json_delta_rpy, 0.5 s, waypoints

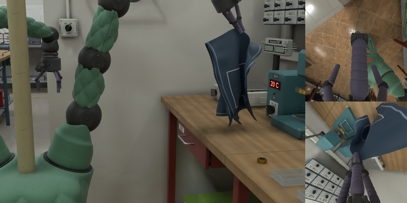R 82 -738 1249, 1 -53 -85, 0 85 -53, 4. L 493 -49 974, 0 0 -100, 0 -100 0, 102. Camera -1183 -184 1269, 96 -18 -21, -18 -98 1

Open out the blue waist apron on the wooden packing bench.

{"right": {"position": {"x": -132.1, "y": 0.1, "z": 15.7}, "rotation": {"roll": -0.1, "pitch": 0.3, "yaw": -0.2}, "grip": 0.00}, "left": {"position": {"x": 0.3, "y": 0.0, "z": 0.0}, "rotation": {"roll": 0.0, "pitch": -0.1, "yaw": 0.0}}}
